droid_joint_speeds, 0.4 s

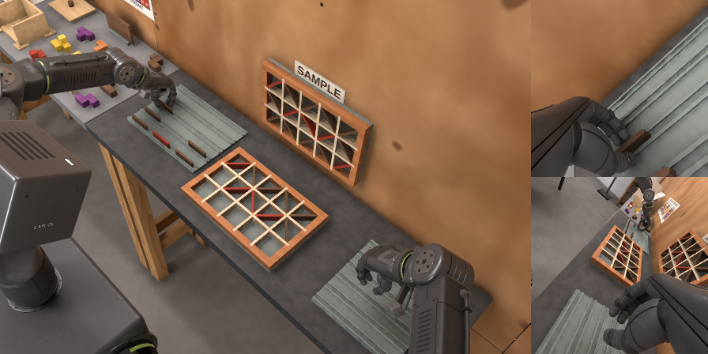R joints 96 64 -97 95 123 -65 -57, 500 -252 131, 0 0 -100, 17 99 0, 14, tips 13 26 104, 20 53 105, 5 53 105, -9 33 55, -17 33 50. L joints 96 68 -118 71 97 -32 5, 585 495 24, -1 -1 -100, -100 -3 1, 15, tips 13 -26 105, 20 -53 105, 6 -54 105, -8 -34 55, -18 -33 50. Torso joints 702. Base. Camera 41 -435 995, 45 45 -78, 71 -70 0

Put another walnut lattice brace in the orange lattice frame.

[0.00, 0.00, 0.00, 0.00, 0.00, 0.00, 0.00, 0.82, 0.000, 0.000, 0.000, 0.000, 0.000, 0.000, 0.000, 0.000, 0.000, 0.000, 0.000, 0.000, 0.000, 0.000, 0.000, 0.00, 0.00, 0.00, 0.00, 0.00, 0.00, 0.00, 0.96, 0.000, -0.015, 0.000, 0.000, 0.012, 0.000, 0.000, 0.012, 0.000, 0.000, 0.000, 0.000, 0.000, 0.000, 0.000, 0.000, 0.000, 0.000, 0.000]
